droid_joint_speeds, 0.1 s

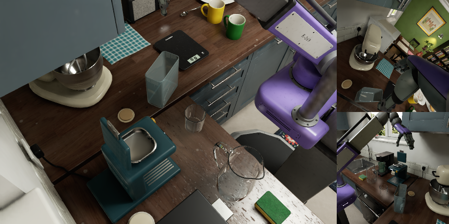R joints -63 129 186 -34 -107 46, 394 478 487, 0 0 -100, 100 0 0, 93, tips 15 -10 122, 21 103 119, 4 105 123, -13 105 119, -28 101 98. Torso joints 677. Camera -155 865 952, 43 -35 -83, -63 -77 0

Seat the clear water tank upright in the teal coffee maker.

[-0.01, 0.03, 0.011, -0.01, -0.03, -0.01, 0.00, 0.000, 0.000, 0.000, 0.000, 0.000, 0.000, 0.000, 0.000, 0.000, 0.000, 0.000, 0.000, 0.000, 0.000, 0.000, -0.099]
